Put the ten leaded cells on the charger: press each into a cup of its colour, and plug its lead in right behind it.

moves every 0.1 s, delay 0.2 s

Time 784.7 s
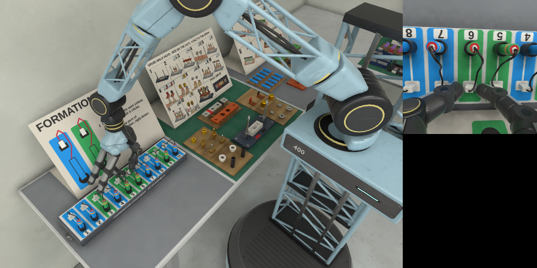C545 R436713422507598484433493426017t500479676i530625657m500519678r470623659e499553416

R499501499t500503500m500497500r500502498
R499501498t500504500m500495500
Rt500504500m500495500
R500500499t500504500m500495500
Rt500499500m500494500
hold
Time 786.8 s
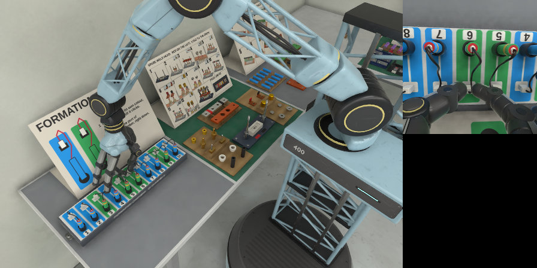C545 R435714422507598484433493426006t500484675i530598674m500513678r470607671e499554416

Rr500496502
hold
R500502500r500496502
R500503500
R500504499
R501506499r500497501
R500507500
R500507500
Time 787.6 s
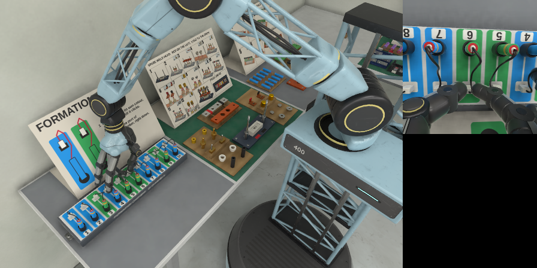C545 R435714422507598484433493426005t500484675i530595676m500513678r470599675e499554416

Rr500497501
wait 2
R500505499
R500502499
R500501499
R501499500
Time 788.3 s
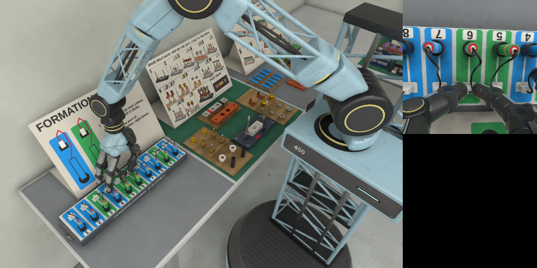C545 R435714422507598484433493426005t500484675i530595676m500513678r470595676e499554416

R501498500
hold
R500498500
hold
hold
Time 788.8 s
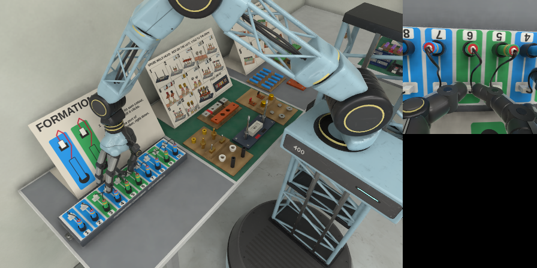C545 R435714422507598484433493426006t500484675i530595676m500513678r470595676e499554416

hold
hold
hold
R500497500
hold
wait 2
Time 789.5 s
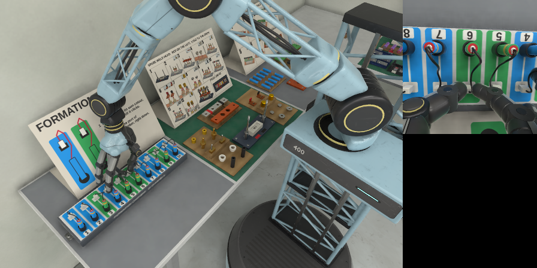C545 R435714422507598484433493426006t500484675i530595676m500513678r470595676e499554416

hold
R500497499
hold
R500497500
hold
hold
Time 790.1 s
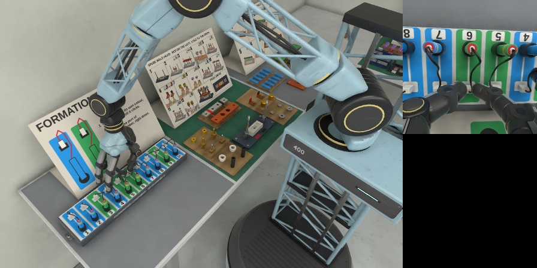C545 R435713422507598484433493426006t500484675i530595676m500513678r470595676e499553416

R501497500
R501496500
R501496500
R501496500
R501498501
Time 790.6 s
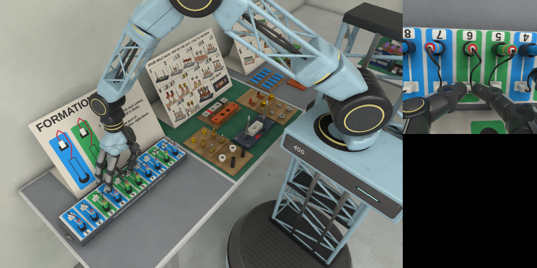C545 R435713422507598484433493426006t500484675i530595676m500513678r470595676e499553416

R500501501
R500503500
R501504499
R501505500
R500505500
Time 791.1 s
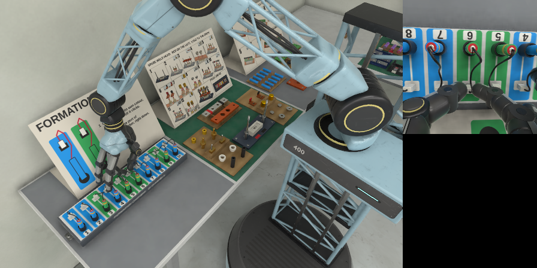C545 R435713422507598484433493426005t500484675i530595676m500513678r470595676e499553416

R500506500
R501507500
R501507500
R501507500
hold
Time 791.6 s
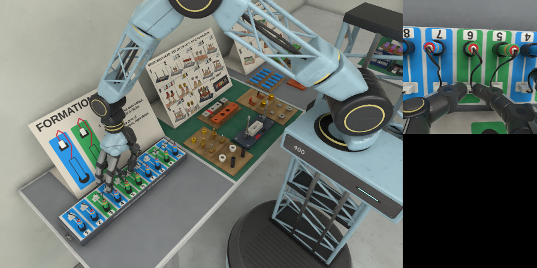C545 R435714422507598484433493426005t500484675i530595676m500513678r470595676e499554416

hold
R500504500
R500502500
R500501500
R500499500
hold
R500498500
hold
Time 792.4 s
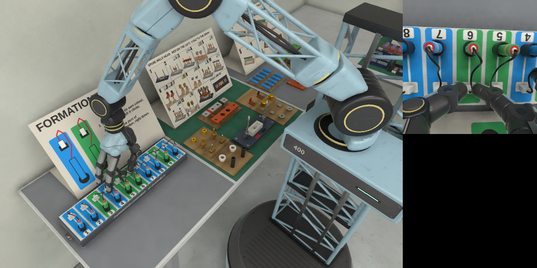C545 R435714422507598484433493426006t500484675i530595676m500513678r470595676e499554416

hold
R501498500
R501497500
hold
hold
hold
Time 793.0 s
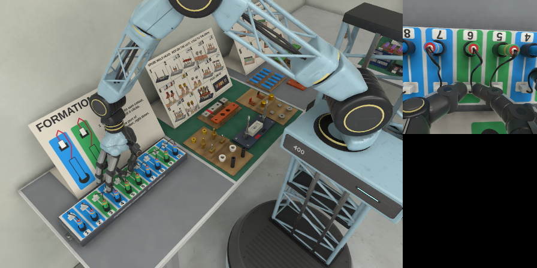C545 R435714422507598484433493426006t500484675i530595676m500513678r470595676e499553416

R500497500
hold
R500497500
hold
hold
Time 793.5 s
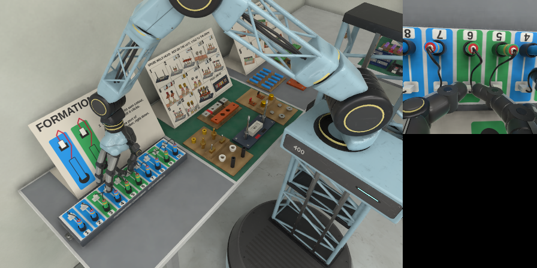C545 R435713422507598484433493426006t500484675i530595676m500513678r470595676e499553416

R500497500
R500496500
R501495500
R501495500
R500495500
R500497500
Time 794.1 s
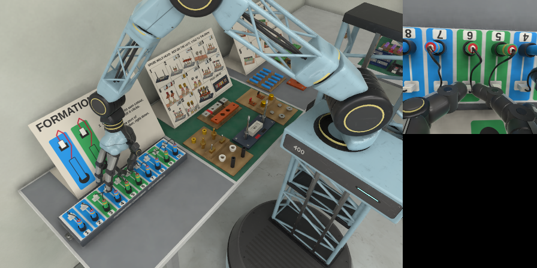C545 R435712422507598484433493426006t500484675i530595676m500513678r470595676e500552416

hold
hold
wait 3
R500501500
hold
hold
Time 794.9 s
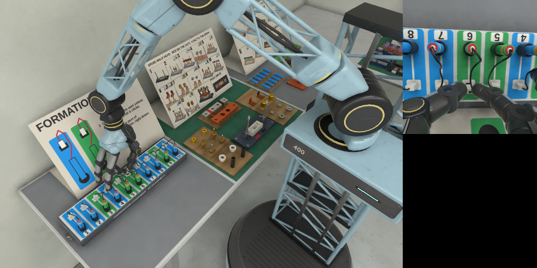C545 R435711422507598484433493426006t500484675i530595676m500513678r470595676e500552416

hold
R501500499
R501501499
hold
R500502500
R500502500
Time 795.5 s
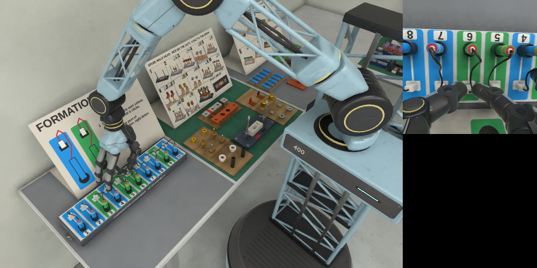C545 R436712422507598484433493426006t500484675i530595676m500513678r470595676e500552416

R501502500
R501502500
hold
hold
hold
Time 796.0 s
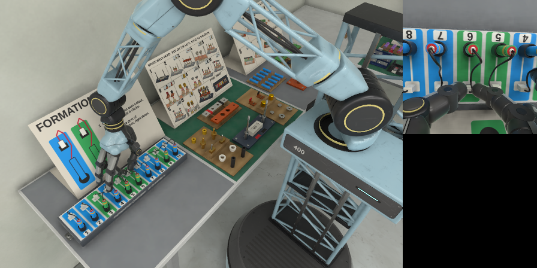C545 R436712422507598484433493426006t500484675i530595676m500513678r470595676e500553416

R500502499
R500503499
R500504500
R500505500
R500506500
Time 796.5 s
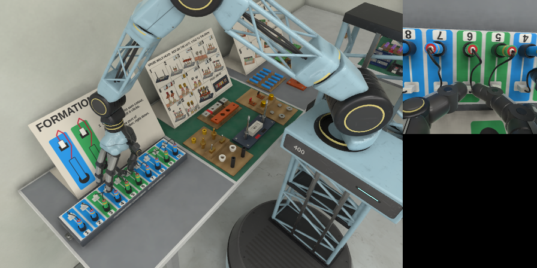C545 R436713422507598484433493426005t500484675i530595676m500513678r470595676e499553416

R501507500
R501507500
R500507500
hold
hold
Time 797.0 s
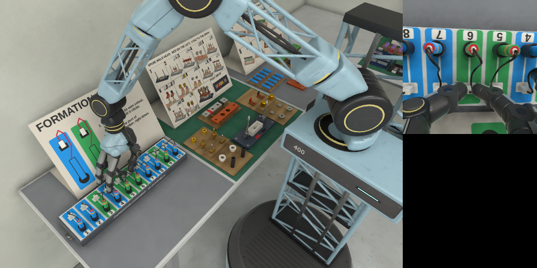C545 R436714422507598484433493426005t500484675i530595676m500513678r470595676e499554417

R500504499
R500502499
R501501499
R501499500
R501498500
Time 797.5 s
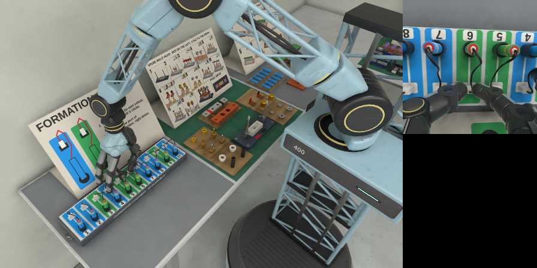C545 R435714422507598484433493426005t500484675i530595676m500513678r470595676e499554416

hold
R501498499
hold
R500498500
R500498500
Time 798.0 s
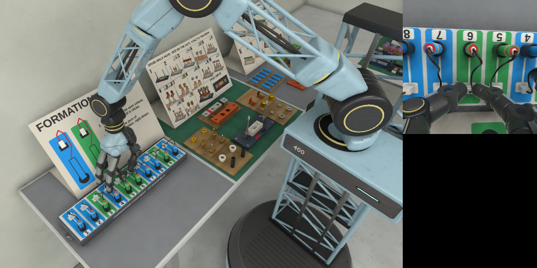C545 R436714421507598484433493426006t500484675i530595676m500513678r470595676e499553416

hold
Rt500512495i500508496m500481491r500508496
R500499500t500502499i500520489m500495497r500520489
Rt500496500i500522487m500505499r500522487
Rt500495500i500520487m500506499r500520487
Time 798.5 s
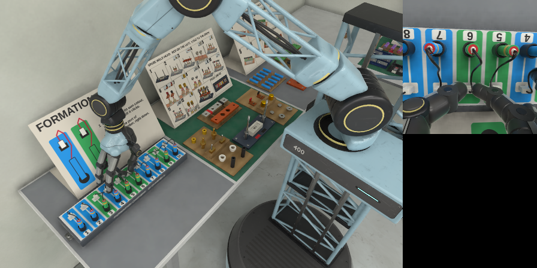C545 R436714422507598484433493426006t500484676i530598674m500513678r470598674e499554416

R501500500t500495500i500514489m500506500r500514489
Rt500497500
Rt500499500m500502501
hold
hold
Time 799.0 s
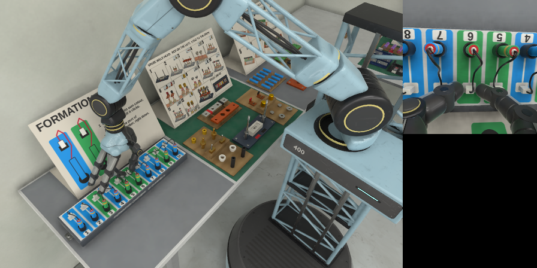C545 R436714422507598484433493426018t500478676i530623658m500519678r470624658e499553416

R499499500
R498497501m500499500
R497495502
R497494503e501499496
R495494503e501500496
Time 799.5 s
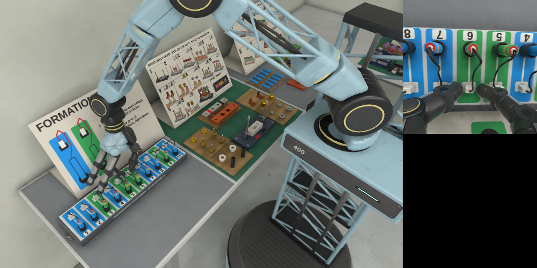C545 R435713422507598484433493426018t500478676i530624657m500519678r470625657e499553416

R493494502e500500498
R492495501e499501499
R491496498e498502498
R491498494e497504497
R490499492
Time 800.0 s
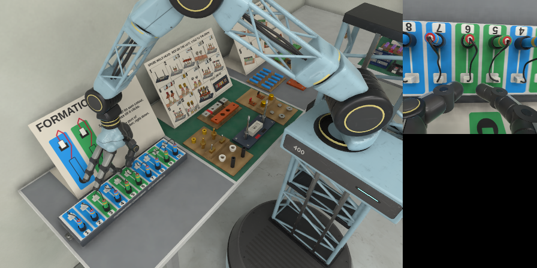C545 R432710423507598484433493426017t500478676i530625657m500519678r470625657e499554415

R491501491
R492502490
R494502490
R496503491
R498504492
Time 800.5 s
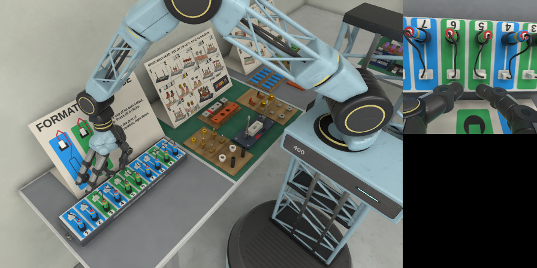C545 R427710418507598484433493426017t500478676i530625657m500519678r470625657e497556412

R501505493
R503504495
R503503496
R503503496
R504503496
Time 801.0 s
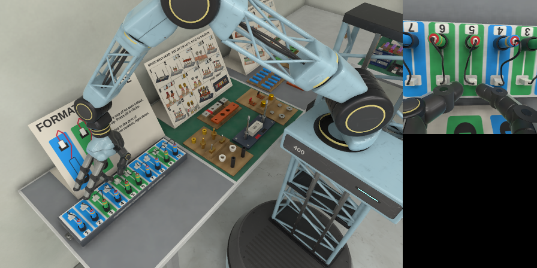C545 R427712415507598484433493426017t500478676i530625657m500519678r470625657e497557411

R503502498
R502501499
hold
hold
Rt500501500
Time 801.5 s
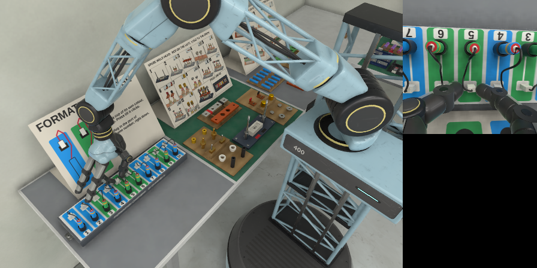C545 R428714413507598484433493426017t500478676i530625657m500519678r470625657e497557410

hold
Rm500498500
R499499499t500504500m500495500
Rt500505500m500495500
Rm500498500
Rt500505500m500500499
Rt500505500
Rt500505500
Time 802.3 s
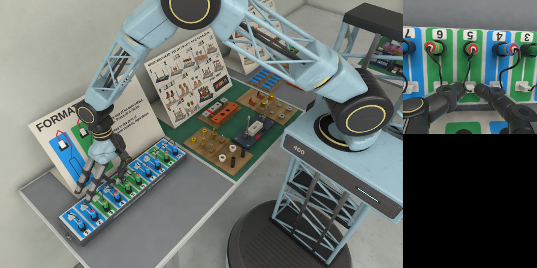C545 R428713413507598484433493426010t500483676i530625657m500517679r470625657e497557410

Rt500503499m500494499r500499501
Rt500508496i500495505m500484494r500494505
Rt500514493i500493506m500474489r500493506
Rt500517492i500493506m500472487r500493506
Ri500492506r500492506
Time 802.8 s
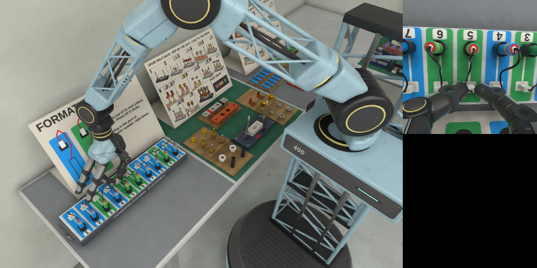C545 R428713413507598484433493426006t500486676i530621660m500516678r470621660e497557410

Ri500492506r500492506
R500500500i500492506r500492506
R500501500i500492505r500492505
R500502500i500492505r500492505
R500504500i500493504r500493504
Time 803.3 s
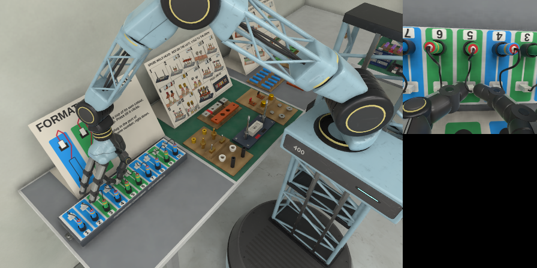C545 R428714413507598484433493426006t500486675i530610669m500515678r470610669e496557410

R500505500i500492504r500493504
R500506500
R500507499i500494503r500495502
Ri500494503
Rr500497501
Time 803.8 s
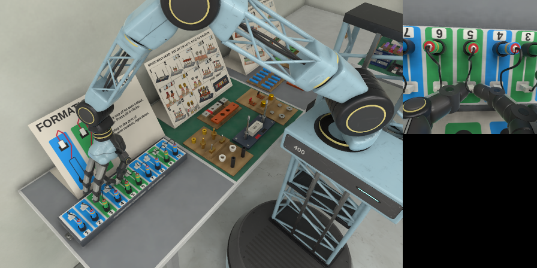C545 R428714413507598484433493426005t500487675i530599674m500515678r470600674e496558410

Rr500496502
hold
hold
R500505499
R499503499
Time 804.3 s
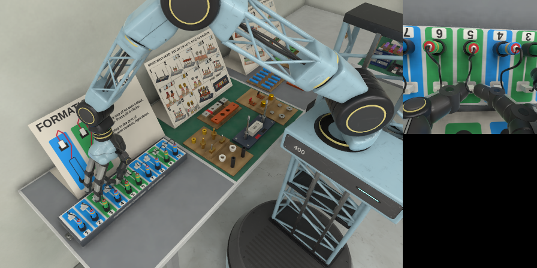C545 R428714413507598484433493426005t500486675i530595676m500515678r470594677e496558410

R499501499
R499500499
R500499499
hold
R500499499
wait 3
R500500500
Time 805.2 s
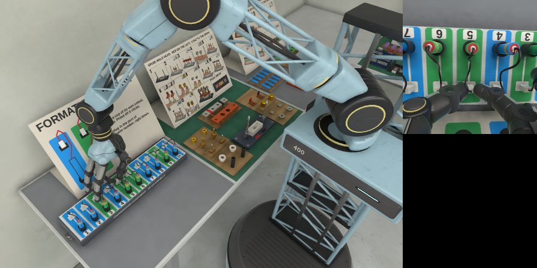C545 R428714413507598484433493426006t500486675i530595676m500515678r470594677e496557410

R501501500
R501502500
R501503500
R500504500
R501505500
R501506500
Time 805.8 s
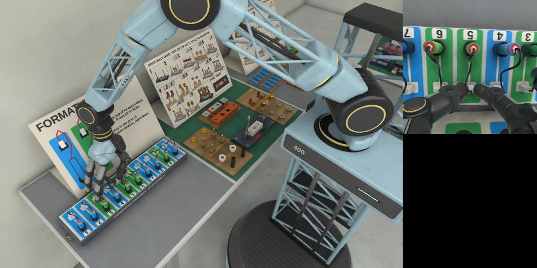C545 R428714413507598484433493426005t500486675i530595676m500515678r470594677e496557410

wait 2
R501504500
R501502500
R501500500
R501499500
R501498500
hold
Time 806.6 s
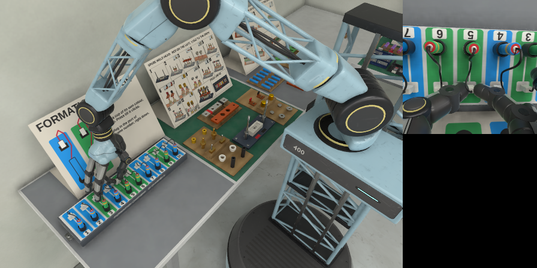C545 R428714413507598484433493426005t500486675i530595676m500515678r470594677e496557411

R500498500
hold
hold
hold
hold
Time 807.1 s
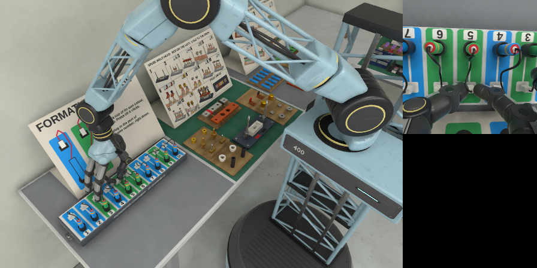C545 R428714413507598484433493426006t500486675i530595676m500515678r470594677e497557410

R501497501
hold
hold
R500497500
hold
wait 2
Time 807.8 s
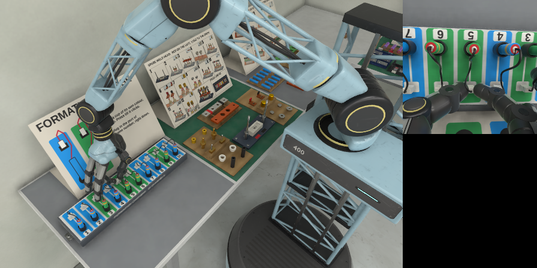C545 R428713413507598484433493426006t500486675i530595676m500515678r470594677e497557411

R500497500
hold
hold
hold
R501497501
R501496501
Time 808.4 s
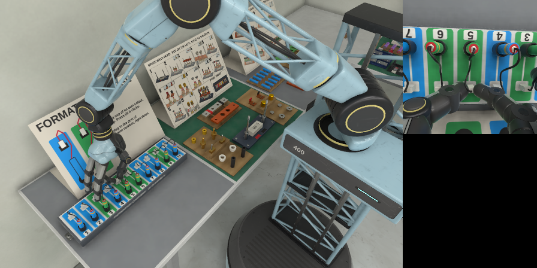C545 R428713413507598484433493426006t500486675i530595676m500515678r470594677e497557410

R501495501
R501495501
R501496501
R500498500
hold
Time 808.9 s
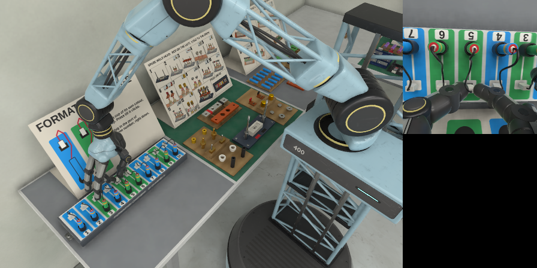C545 R428711414507598484433493426006t500486675i530595676m500515678r470594677e498555411

hold
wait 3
R500501500
hold
hold
hold
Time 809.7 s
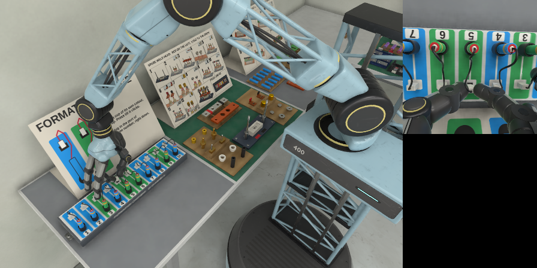C545 R428711414507598484433493426006t500486675i530595676m500515678r470594677e497556411

R501499500499501501500
R501500500498501502500
R502500500498501502500
R502501499498500502500
hold
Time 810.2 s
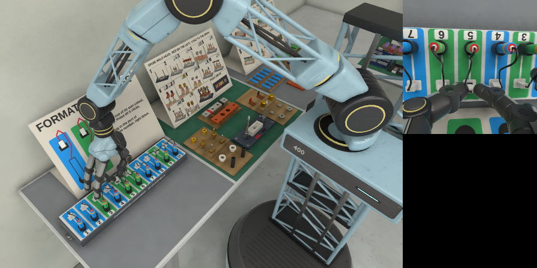C545 R428711414505598482433490427006t500486675i530595676m500515678r470594677e498555413

R500501500
hold
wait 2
R500500501
hold
R500501500
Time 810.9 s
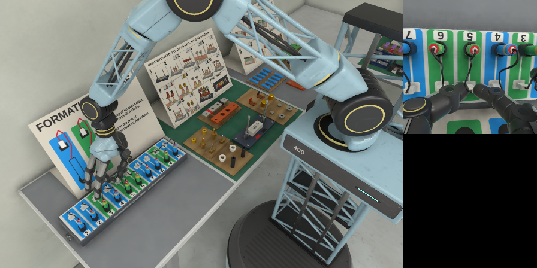C545 R429712413504598481433488427006t500486675i530595676m500515678r470594677e498554414

R500502500
R499502500
R499502499
hold
hold
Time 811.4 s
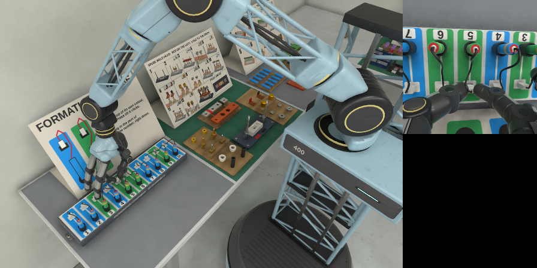C545 R428712414504598481433488427006t500486675i530595676m500515678r470594677e498555414

hold
R500503500
R500504500
R501505500
R501506499
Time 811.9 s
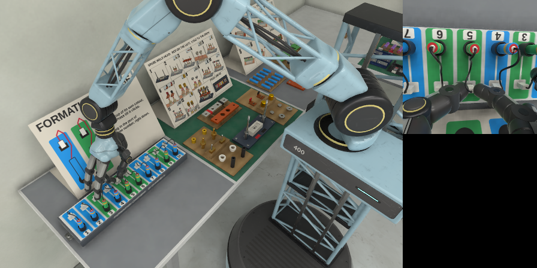C545 R428713413504598481433488427005t500486675i530595676m500515678r470594677e498556414

R500507499
R500507500
R500506500
R500507500
R500508500
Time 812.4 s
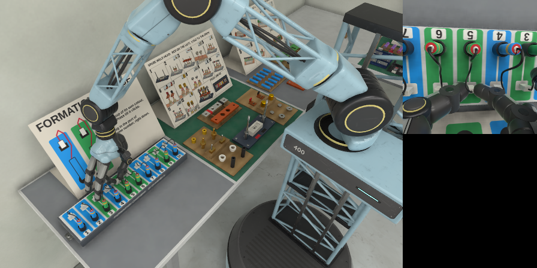C545 R428714413504598481433488427005t500487675i530595676m500516678r470594677e497556414

R500507500499500500500
hold
hold
R500505499
R500503499
R500501500
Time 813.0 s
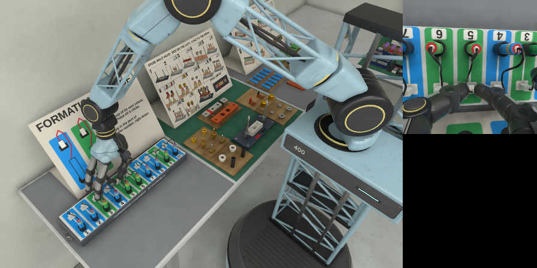C545 R428714413504598481433488427005t500487675i530595676m500516678r470594677e497556415

R500500500
R500499500
R500498500
hold
R500498499
